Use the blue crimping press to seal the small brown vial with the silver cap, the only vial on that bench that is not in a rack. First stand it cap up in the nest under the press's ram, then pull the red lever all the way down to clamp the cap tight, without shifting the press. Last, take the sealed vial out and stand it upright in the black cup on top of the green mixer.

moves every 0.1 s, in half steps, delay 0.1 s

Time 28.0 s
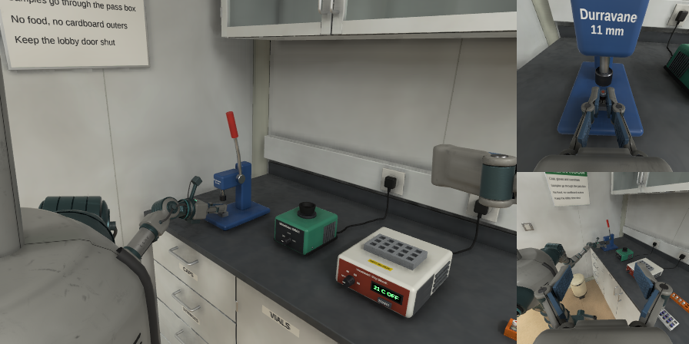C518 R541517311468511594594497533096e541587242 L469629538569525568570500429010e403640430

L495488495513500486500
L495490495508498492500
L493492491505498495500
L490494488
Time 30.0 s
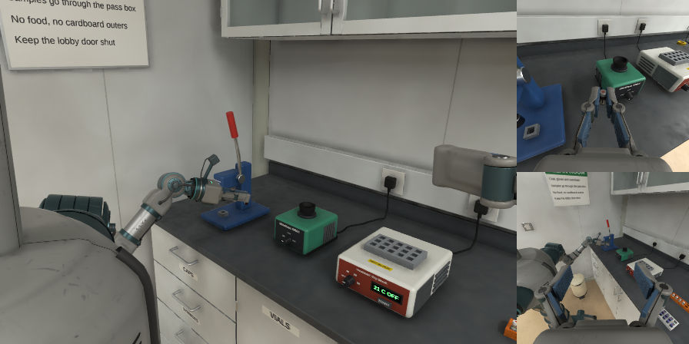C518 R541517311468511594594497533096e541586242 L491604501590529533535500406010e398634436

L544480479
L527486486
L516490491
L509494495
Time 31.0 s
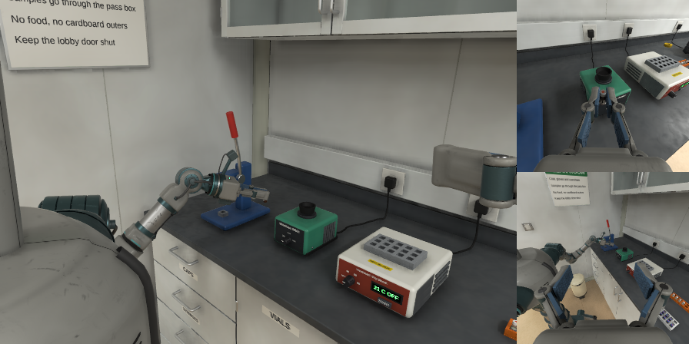C518 R541517311468511594594497533096e541586242 L504600496591529528530500405010e404631441

L538498508
L554500514
L563500516
L567498517
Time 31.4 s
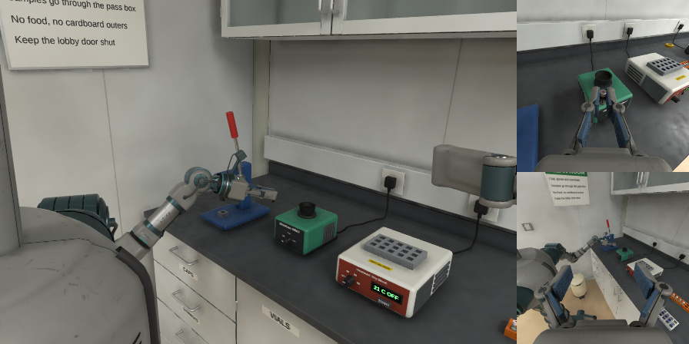C518 R541517311468511594594497533096e541586242 L511600498592529528529499404010e408629444

L567498517502500501500e558486521
L563498516
L560500514
L546502510
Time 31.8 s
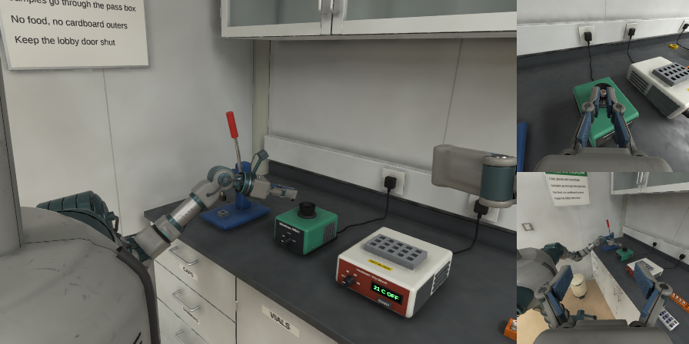C518 R541517311468511594594497533096e541586242 L526601503591530528529500404010e420626449

L533504505
L522510504
L515516502
L508518500
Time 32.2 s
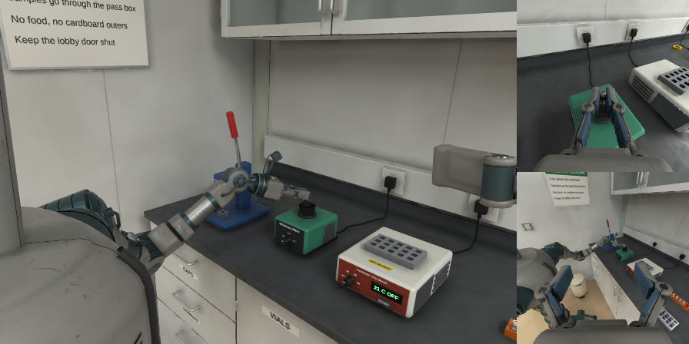C518 R541517311468511594594497533096e541586242 L535603505591530528529501404010e427625451

L500518500
L498516499
L497510497
L499504496
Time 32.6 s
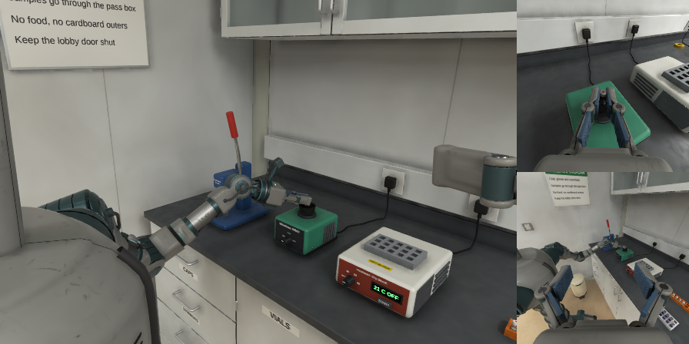C518 R541517311468511594594497533096e541586242 L536608505591529528529501404010e427626449

hold
hold
L498498499500500500535
hold
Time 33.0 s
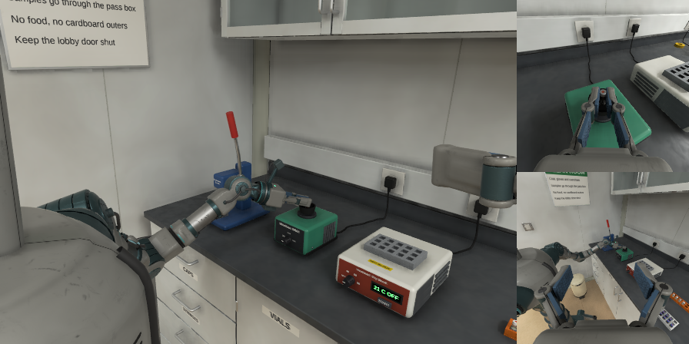C518 R541517311468511594594497533096e541586242 L536609505591529528529501404010e427626449

hold
L499496498
hold
hold
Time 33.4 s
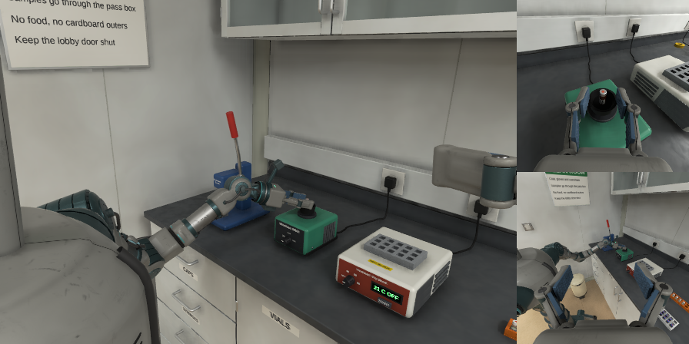C518 R541517311468511594594497533096e541586242 L536609505591529528529501404045e427626449

L493488496
L481474493
L472462489499500502500
L465458487497500505500
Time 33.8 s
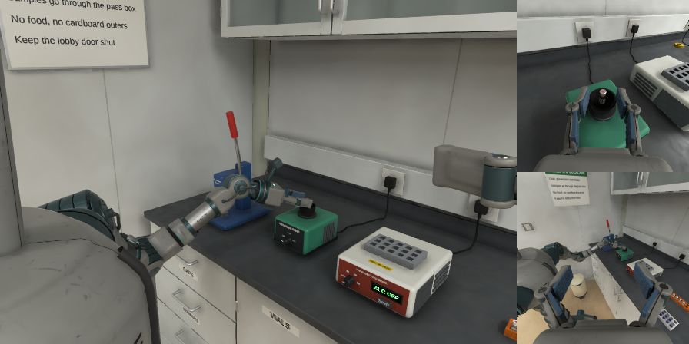C518 R541517311468511594594497533096e541586242 L534607505591529528529501404045e425626449

L454456486497500511500
L441452481493500521500
L431446478491500527500e470452533
L429446476491500527500
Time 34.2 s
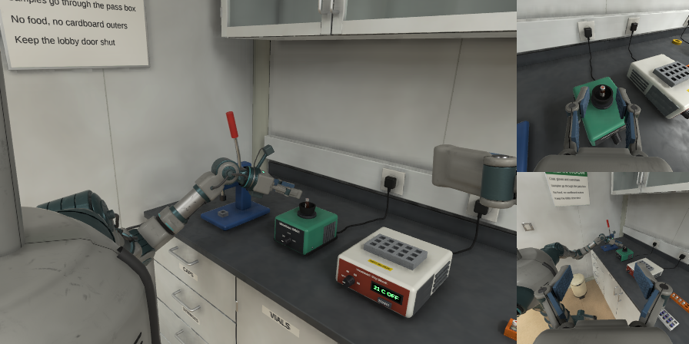C518 R541517311468511594594497533096e541586242 L524598502588538528530500405045e419621454

L436452478492502525500
L450462483493502521500
L468476488496500514500
L486488494
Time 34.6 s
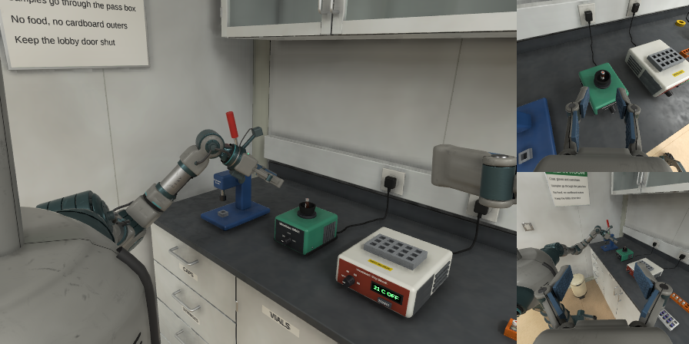C518 R540517311468511594594497533096e541586242 L511588498580555525530500404045e413610459

hold
hold
hold
hold
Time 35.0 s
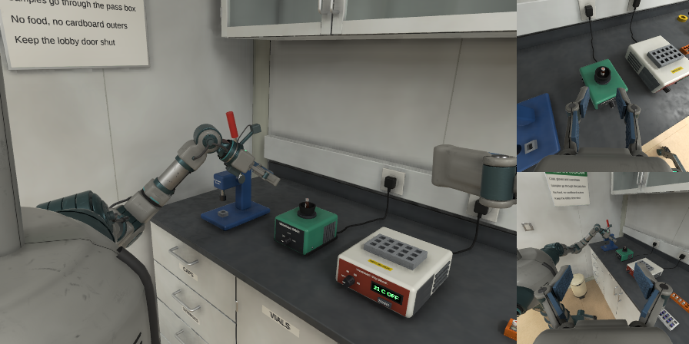C518 R541517311468511594594497533096e541586242 L509587497578557525530500405045e412609460

hold
hold
hold
hold
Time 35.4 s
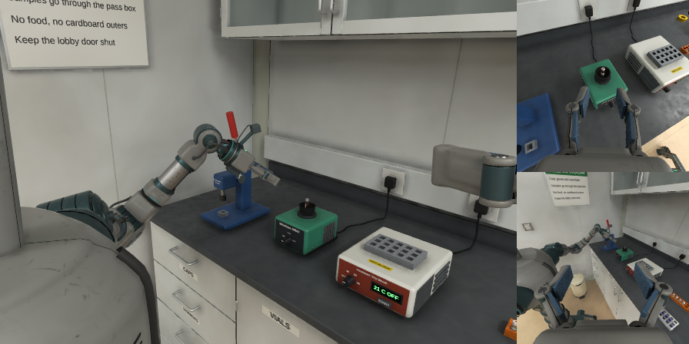C518 R541517311468511594594497533096e541586242 L509587497578557524530500405045e412609460

hold
hold
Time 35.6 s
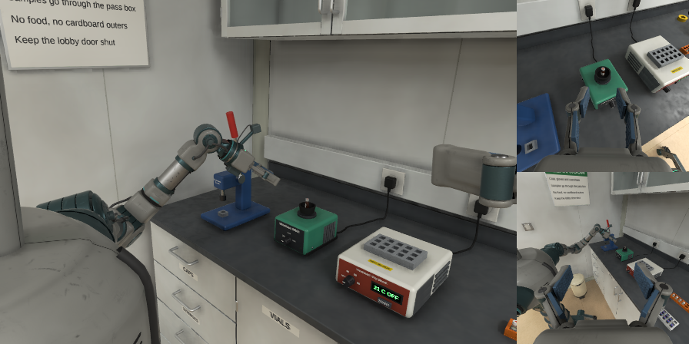C518 R541517311468511594594497533096e541586242 L509587497578557524530500405045e412609460

hold
hold
hold
hold
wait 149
done
